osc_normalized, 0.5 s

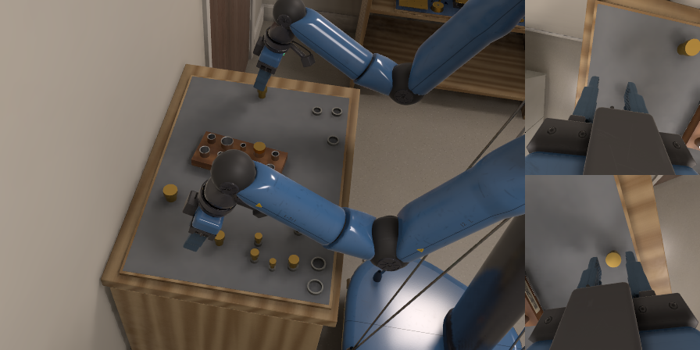R 575 -302 70, 24 -3 -97, -15 -99 0, 39. L 628 216 113, 34 0 -94, 0 -100 0, 40. Base. Camera 435 811 1070, 7 -62 -78, -99 -16 4

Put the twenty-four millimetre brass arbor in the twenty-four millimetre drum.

[-0.002, 0.001, -0.151, 0.000, 0.000, 0.000, 0.17, 0.000, 0.000, 0.000, 0.000, 0.000, 0.000, 0.14, 0.000, 0.000, 0.000]
